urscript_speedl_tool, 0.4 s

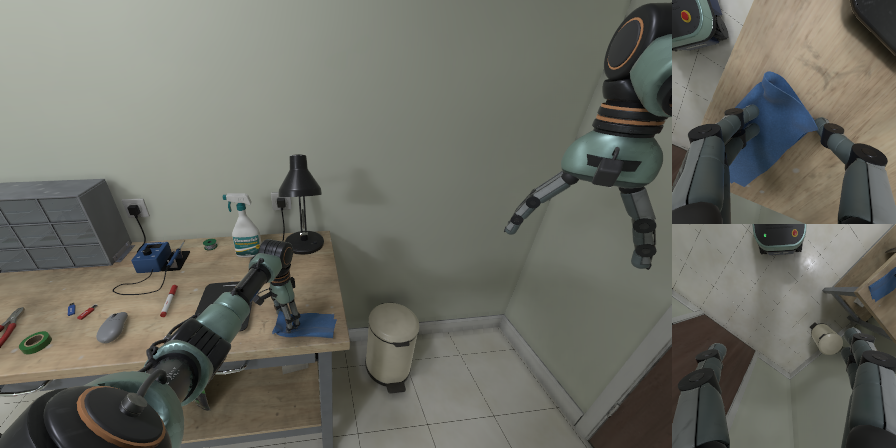R 335 221 345, 0 100 0, -78 0 62, 126, tips 0 -75 146, 12 74 147, -12 74 147. L -152 678 613, 2 100 -2, -61 3 79, 61, tips 0 43 148, 12 -36 150, -12 -36 150. Camera 1501, 0 50 87, 100 0 0

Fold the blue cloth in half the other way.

speedl(in_tool([0.000, 0.000, 0.000, 0.00, 0.00, 0.00]), a=5) # right
rq_move(0) # right
set_thumb([0.000, 0.000, 0.000]) # right
set_index([0.000, 0.000, 0.000]) # right
set_middle([0.000, 0.000, 0.000]) # right
speedl(in_tool([-0.006, 0.040, -0.004, -0.05, -0.01, 0.00]), a=5) # left
rq_move(53) # left
set_thumb([0.000, 0.009, -0.001]) # left
set_index([0.000, -0.008, -0.002]) # left
set_middle([0.000, -0.008, -0.002]) # left
